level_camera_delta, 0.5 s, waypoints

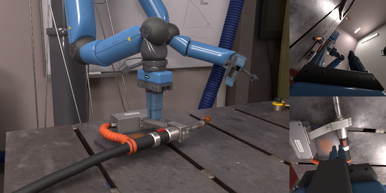R 29 236 798, 1 100 1, 60 0 -80, 8. L 326 165 1080, -31 11 -94, 35 -91 -22, 70. Camera 333, 0 23 97, 100 -1 0

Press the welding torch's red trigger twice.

R515503478499497502492 L500500500500500500500
